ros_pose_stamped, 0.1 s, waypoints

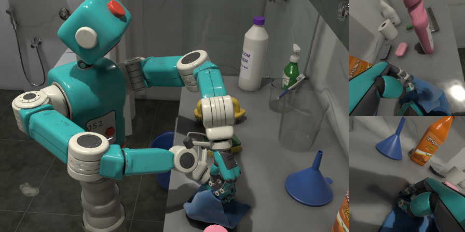R 438 138 14, 0 40 -92, 95 29 13, 0, tips 9 24 81, 11 39 82, 4 28 45, -7 27 40, -14 26 36. L 474 42 125, -18 -27 -95, -98 0 18, 0, tips 8 -26 81, 11 -36 82, 4 -30 42, -6 -28 37, -14 -28 34. Camera 789 -336 654, -62 53 -58, 65 76 1
right_pose: {position: {x: 0.4376, y: 0.1376, z: 0.0137}, orientation: {x: -0.571, y: -0.795, z: -0.167, w: 0.117}}
right_gripper: {position: 0.0000}
right_thumb: {thumb_x: 0.0095, thumb_y: 0.0237, thumb_z: 0.0809}
right_index: {index_x: 0.0106, index_y: 0.0388, index_z: 0.0817}
right_middle: {middle_x: 0.0044, middle_y: 0.0281, middle_z: 0.0449}
right_ring: {ring_x: -0.0066, ring_y: 0.0273, ring_z: 0.0402}
right_little: {little_x: -0.0141, little_y: 0.0263, little_z: 0.0361}
left_pose: {position: {x: 0.4737, y: 0.0416, z: 0.1245}, orientation: {x: 0.706, y: -0.689, z: 0.029, w: 0.159}}
left_gripper: {position: 0.0000}
left_thumb: {thumb_x: 0.0077, thumb_y: -0.0260, thumb_z: 0.0814}
left_index: {index_x: 0.0111, index_y: -0.0357, index_z: 0.0817}
left_middle: {middle_x: 0.0042, middle_y: -0.0295, middle_z: 0.0418}
left_ring: {ring_x: -0.0062, ring_y: -0.0280, ring_z: 0.0370}
left_little: {little_x: -0.0141, little_y: -0.0278, little_z: 0.0339}

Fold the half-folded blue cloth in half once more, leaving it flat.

right_pose: {position: {x: 0.4421, y: 0.1399, z: 0.0118}, orientation: {x: -0.571, y: -0.795, z: -0.166, w: 0.120}}
right_gripper: {position: 0.0189}
right_thumb: {thumb_x: 0.0095, thumb_y: 0.0107, thumb_z: 0.0819}
right_index: {index_x: 0.0096, index_y: 0.0508, index_z: 0.0827}
right_middle: {middle_x: 0.0044, middle_y: 0.0287, middle_z: 0.0479}
right_ring: {ring_x: -0.0066, ring_y: 0.0269, ring_z: 0.0435}
right_little: {little_x: -0.0143, little_y: 0.0258, little_z: 0.0388}
left_pose: {position: {x: 0.4736, y: 0.0406, z: 0.1242}, orientation: {x: 0.706, y: -0.689, z: 0.029, w: 0.159}}
left_thumb: {thumb_x: 0.0115, thumb_y: -0.0389, thumb_z: 0.0763}
left_index: {index_x: 0.0125, index_y: -0.0256, index_z: 0.0774}
left_middle: {middle_x: 0.0041, middle_y: -0.0296, middle_z: 0.0418}
left_ring: {ring_x: -0.0063, ring_y: -0.0276, ring_z: 0.0373}
left_little: {little_x: -0.0137, little_y: -0.0269, little_z: 0.0340}
